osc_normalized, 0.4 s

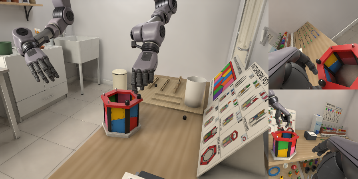R 350 12 183, -16 43 -89, 63 73 24, 96, tips 15 -12 123, 26 105 124, 5 106 125, -16 106 122, -40 102 103. L 305 385 175, 2 3 -100, -100 0 -2, 14, tips 14 -26 124, 22 -67 126, 5 -43 74, -11 -40 66, -27 -37 59. Base. Camera 865 594 426, -85 -35 -39, -39 92 2

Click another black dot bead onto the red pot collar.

[0.000, 0.000, 0.000, 0.000, 0.000, 0.000, -1.00, 0.000, 0.000, 0.000, 0.000, 0.000, 0.000, 0.000, 0.000, 0.000, 0.000, 0.000, 0.000, 0.000, 0.000, 0.000, -0.167, 0.176, 0.079, -0.012, -0.003, 0.276, 0.70, 0.000, 0.000, 0.000, 0.000, 0.000, 0.000, 0.000, 0.000, 0.000, 0.000, 0.000, 0.000, 0.000, 0.000, 0.000, 0.000, 0.000, 0.000]
